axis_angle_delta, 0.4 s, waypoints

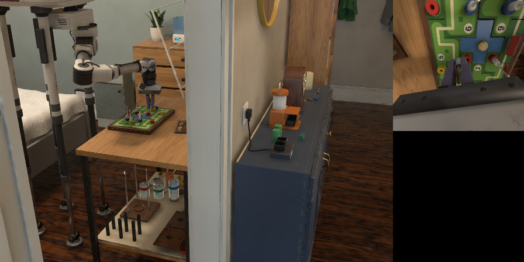R 592 5 58, 0 0 -100, -97 -24 0, 11. Base. Camera 1566 -1974 820, -32 87 -38, 94 34 -1

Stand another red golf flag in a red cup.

position: -2.2 0.8 -0.7; rotation: 0.30 0.95 -0.11 0.1; gripper: 0.8
